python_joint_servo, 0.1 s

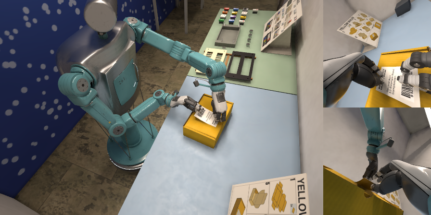R joints 23 -1 -53 95 92 68 -91, 551 -26 882, 89 -15 -42, 38 -23 89, 18, tips 15 39 124, 23 73 129, 5 71 126. L joints 80 1 -54 54 60 -68 -12, 643 -38 879, -3 0 -100, -60 80 2, 6, tips 15 -36 125, 21 -57 125, 4 -58 125. Torso joints 228. Base. Camera 688 -598 1590, -33 57 -75, 91 39 -11
right.servo_j([0.407, -0.018, -0.930, 1.661, 1.601, 1.193, -1.586])
right.gripper.move(0.018)
right.move_thumb(0.015, 0.039, 0.124)
right.move_index(0.023, 0.073, 0.129)
right.move_middle(0.005, 0.071, 0.126)
left.servo_j([1.397, 0.015, -0.948, 0.944, 1.042, -1.185, -0.204])
left.gripper.move(0.006)
left.move_thumb(0.015, -0.036, 0.125)
left.move_index(0.021, -0.057, 0.125)
left.move_middle(0.004, -0.058, 0.125)
torso.move(0.228)
base.move(0.000, 0.000, 0.000)

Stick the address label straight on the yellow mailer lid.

right.gripper.move(0.019)
left.servo_j([1.400, 0.008, -0.959, 0.935, 1.035, -1.184, -0.222])
left.gripper.move(0.007)
left.move_middle(0.004, -0.057, 0.125)
